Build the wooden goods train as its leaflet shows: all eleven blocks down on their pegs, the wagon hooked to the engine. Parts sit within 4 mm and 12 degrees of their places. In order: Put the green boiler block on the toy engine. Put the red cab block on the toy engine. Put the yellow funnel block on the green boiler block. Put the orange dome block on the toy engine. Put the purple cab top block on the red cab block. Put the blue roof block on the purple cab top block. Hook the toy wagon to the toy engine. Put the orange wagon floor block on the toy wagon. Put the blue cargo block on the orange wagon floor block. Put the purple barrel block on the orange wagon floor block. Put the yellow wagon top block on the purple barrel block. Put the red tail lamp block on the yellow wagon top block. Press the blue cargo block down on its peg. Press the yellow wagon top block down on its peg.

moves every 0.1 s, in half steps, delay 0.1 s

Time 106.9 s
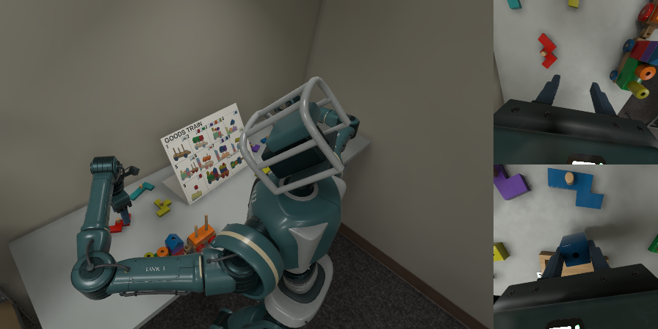C541 R571719553499600502546498589044e617658495 L413697399500600501570501428058e433655327

R493484484500496500500
R482472468500492500500
R466466441500486500500
R454468420500482500500e515510487
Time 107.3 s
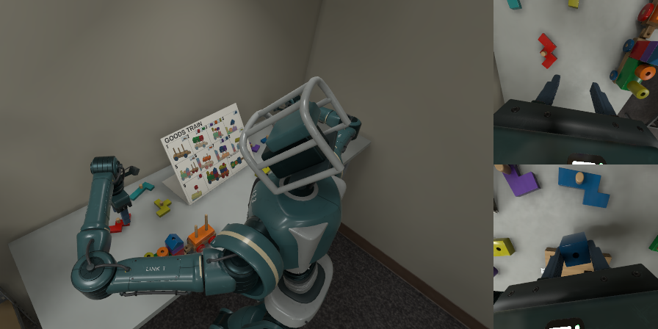C541 R568715549499600502542498591044e618658494 L413697399500600501570501428058e433655327

R446472409500480500500e513514488
R443474406498478500500
R439478403498478500500
R437480403498478500500
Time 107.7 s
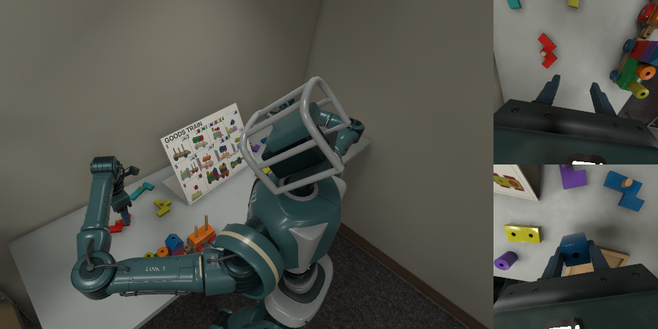C541 R557709530499600503528498596044e621660492 L413697399500600501570501428058e433655327

R436478400498478500500
R438476399498476502500
R440478399498476502500
R441480401498478500500
